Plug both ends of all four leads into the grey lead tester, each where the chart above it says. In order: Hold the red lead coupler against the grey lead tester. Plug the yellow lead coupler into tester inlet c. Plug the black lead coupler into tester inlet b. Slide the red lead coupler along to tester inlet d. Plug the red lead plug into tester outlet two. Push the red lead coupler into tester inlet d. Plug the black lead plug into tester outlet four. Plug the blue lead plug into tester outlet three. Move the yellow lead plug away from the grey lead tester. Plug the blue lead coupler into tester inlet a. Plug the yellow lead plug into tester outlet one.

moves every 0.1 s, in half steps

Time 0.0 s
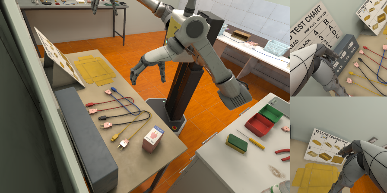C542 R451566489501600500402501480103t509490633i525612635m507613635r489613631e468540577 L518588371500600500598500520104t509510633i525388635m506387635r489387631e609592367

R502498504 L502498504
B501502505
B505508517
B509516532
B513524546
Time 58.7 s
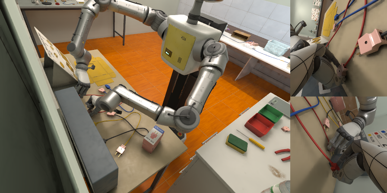C542 R427657405462583459562491422006t516535634i517566635m507548568r489546560e444551498 L446670387445582485527500404013t515470634i518428635m507452576r489456567e563621351

Rt503539481 L507488506t505459481m500500497r500500497
Rt503539481 L510474507t505460482m500500497r500499497
Rt503539481 L513456510498498501500t505460482m500500497r500499497
Rt503539481 L516440511t505460481m500500497r500499497
Rt503539481 L519420509500498500500t505460481m500500497
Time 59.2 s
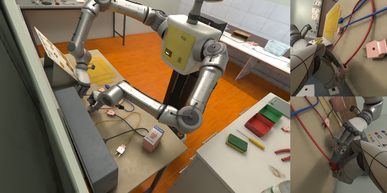C542 R427657405462583459562491422006t516534634i517566635m507548568r489546560e444551498 L448661388445582484528500404013t515470634i518427635m507452571r489455562e565618349

Rt503539481 L525410502502496499500t505460481m500500497r500499498
Rt503539481 L535412491500492500500t505460482m500499498
Rt503539481 L548424474500490500500t505460482i507542479r500498499
Rt503539481 L557448455500490500500t505460482
Rt503539481 L563470439502488499500t505460482
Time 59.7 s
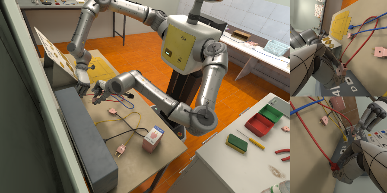C542 R427657405462583459562491422006t516534634i517565635m507548568r489546560e444551498 L459640383446581479535500406014t515469634i516427635m507451568r489453560e574609341

Rt503539481 L566480431502486499500t505460482
Rt503539481 L567482429500486500500t505460482
Rt503539481 L567484429499486498500t505460482
Rt503539481 L564488428499486498500t504460482
Rt503539481 L560492423499484498500t504460482
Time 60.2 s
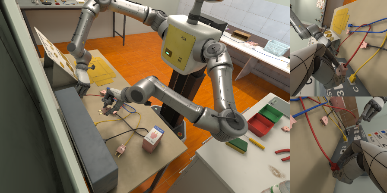C542 R427657405462583459562491422006t516534634i517566635m507548568r489546560e444551498 L477636363449581473547500412014t515469634i516427635m507451568r489453560e596603334

Rt503539481 L553500422499484498500t504460482
Rt503539481 L536508427500484500500t504460482
Rt503539481 L515514436500486500500t504460482
Rt503539481 L497514453t504460482
Rt503539481 L485512472t504460482
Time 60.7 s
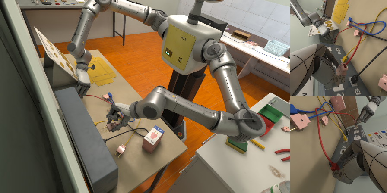C542 R427657405462583459562491422006t516535634i517566635m507548568r489546560e444551498 L484639344453582467558500418014t515469634i516427635m507451568r489453560e607600333

Rt503539481 L489506490t504460482
Rt503539481 Lt504460482
Rt503539481 L502496504498498501500t504460482
Rt503539481 Lt504460482
Rt503539481 L501498502t504460482
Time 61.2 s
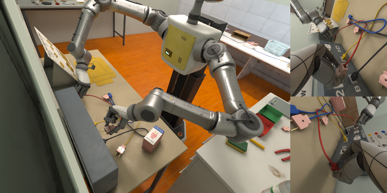C542 R427657405462583459562491422006t516535634i517566635m507548568r489546560e444551498 L483640342453582466558500419014t515469634i516427635m507451568r489453560e606601333

Rt503539481 Lt504460482
Rt503539481 Lt504460482
Rt503539481 Lt503460482
Rt503539481 Lt503460482
Rt503539481 L500498504t503460482
Rt503539481 Lt503460482
Rt503539481 Lt503460482
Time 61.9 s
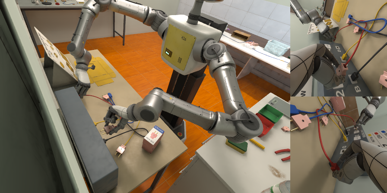C542 R427657405462583459562491422006t516535634i517566635m507548568r489546560e444551498 L483640343453581466558500419014t515469634i516427635m507451568r489453560e605601333

Rt503539481 Lt503460482
Rt503539481 Lt503460482
Rt503539481 Lt503460482i508542479
Rt503539481 L501498502501500497500t503460482
Rt504539481 L498498496505502496500t503460482
Rt504539481 L495498494506502493500t503460482
Rt504539481 L495498494506502493500t503460482
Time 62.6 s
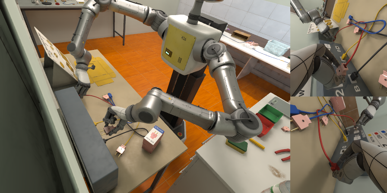C542 R427657405462583459562491422006t516535634i517566635m507548568r489546560e444551498 L482640342455584469558500418014t515469634i517427635m507451568r489453560e604600333

Rt504539481 L493498494506502493500t503460482
Rt504539481 L493498494t503460482
Rt504539481 L491498495t503460482
Rt504539481 L492498497t503460482
Rt504539481 L493496494t503460482
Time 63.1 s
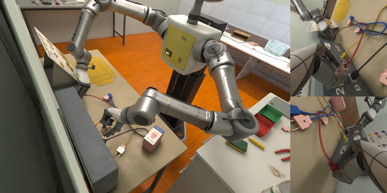C542 R427657405462583459562491422006t516534634i517565635m507548568r489546560e444551498 L480640340458586471557501418014t515469634i517427635m507451568r489453560e600599333

Rt504539481 L493496494t503460482
Rt504539481 L494496496t503460482
Rt504539481 L497498499500500500500t503460482
Rt504539481 L498498501t503460482
Rt504539481 Lt503460482
Rt504539481 Lt503460482
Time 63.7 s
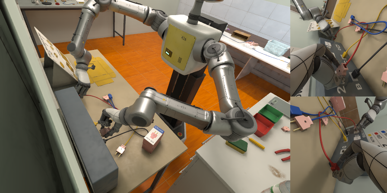C542 R427657405462583459562491422006t516534634i517565635m507548568r489546560e445551498 L479640339458586472557501418014t515469634i517427635m507451568r489453560e598599333

Rt504539481 Lt503460482
Rt504539481 L498498501t503460482
Rt504539481 L495498498t503460482
Rt504539481 L491498495t503460482
Rt504539481 L489500494t503460482
Rt504539481 L489500494t503460482
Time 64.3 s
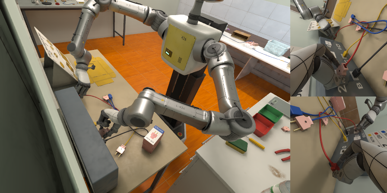C542 R427657405462583459562491422006t516534634i517565635m507548568r489546560e444551498 L477640338458586472557501418014t515469634i517427635m507451568r489453560e597599333

Rt504540481 L490498493t503460482
Rt504540481 L488500492t503460482
Rt504539481 L487500490t503460482
Rt504539481 L487500490t503460482
Rt504539481 L494500496t503460482
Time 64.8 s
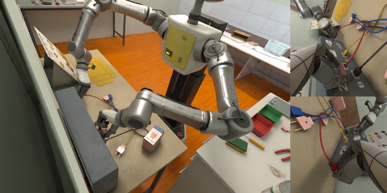C542 R427657405462583459562491422006t516534634i517565635m507548568r489546560e445551498 L476640337458586472557501418014t515469633i517427635m507451568r489453560e595600333

Rt504540481 L498500501t505459481i507541480
Rt504540481 L502500504t505459481
Rt504539481 L504500505t505459481i507541480
Rt504539481 Lt505459481
Rt504539481 Lt505459481
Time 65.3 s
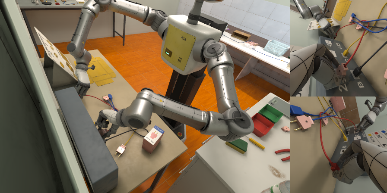C542 R427658405462583459562491422006t516534634i517565635m507548568r489546560e444551498 L476641337458586472557501418014t515469634i516427635m507451568r489453560e596600333

Rt504540481 Lt505459481
Rt504540481 Lt505459481
Rt504540481 Lt505459481
Rt504539481 Lt505459481
Rt504539481 Lt505459481
R503498503t504540481 Lt503467487i506534486
R514496511502498499500t504540481 Lt501487496i502514496
R529494520503494497500t504540481 L504496505t500501500i500499500
R545492524504490494500t504540481 L509482505e498486496
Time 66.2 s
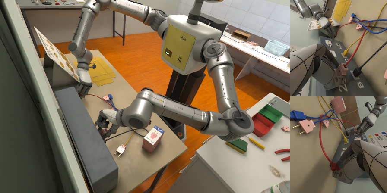C542 R430657407463584460564491424006t516534634i517565635m507548568r489546560e445549499 L476641337458586472557501418016t515471634i516426635m507451568r489453560e596600333

R556492519505486496500t504540481 L515462509i500499500
R558492494505482496500t504540481 L535440509503500497500t500500499
R556494464503480497500t504540481 L556430508506500493500t499504500i500497500m500501503r500501503
R550494445502482499500t504540481 L575434502507500490500t499508500i501493500m500501507r500501505
R541496440500486500500t504540481 L590446500510500487500t498509501i500491501m500502508r500501506
